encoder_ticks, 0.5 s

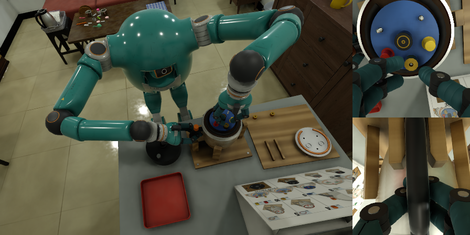R joints 101 54 -70 107 107 -34 -116, 484 97 131, 1 84 -54, -100 1 0, 0, tips 0 13 138, 12 0 142, -12 -3 142. L joints 134 71 -82 94 -65 99 126, 509 194 250, -3 -4 -100, 31 95 -4, 16, tips 0 17 145, 12 -16 146, -12 -16 146. Torso joints 375. Base. Camera 798 20 784, -54 1 -84, 19 97 -11
3199,2662,1247,3265,3260,1663,732,0,0,13,138,12,0,142,-12,-3,142,3568,2859,1120,3120,1309,3169,3483,16,0,17,145,12,-16,146,-12,-16,146,375,0,0,2048

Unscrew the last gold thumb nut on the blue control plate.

3196,2666,1252,3262,3269,1658,721,0,0,31,122,12,-18,131,-12,-21,130,3556,2859,1119,3126,1302,3156,3479,16,0,17,145,12,-17,147,-12,-16,147,375,0,0,2048
